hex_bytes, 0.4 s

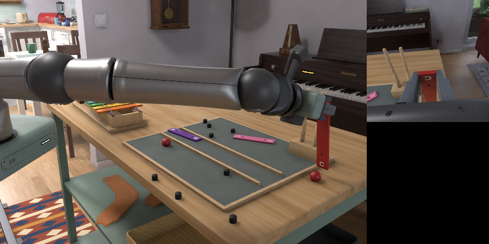R 297 205 690, 77 31 56, 59 0 -81, 27. Base. Camera 1186, 0 32 95, 100 0 0

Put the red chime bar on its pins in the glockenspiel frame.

90469077580570780BFF6800800800
